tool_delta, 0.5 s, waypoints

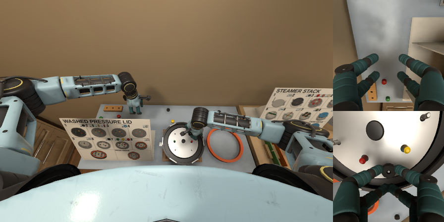R 157 640 217, 7 100 4, -50 0 86, 17, tips 19 -16 129, 19 17 131, -19 5 127, -19 -5 126. L -170 573 339, 0 100 0, -3 0 -100, 34, tips 18 25 131, 19 -25 131, -19 -25 131, -19 25 131. Base. Head 0 60. Camera 729, 0 87 49, 100 0 0

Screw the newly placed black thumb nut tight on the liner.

R503485500509499596506t500497500i500504500m500504500r500496500 L501500500500500500499t500501500i500500500m500500500r500500500 B500500500
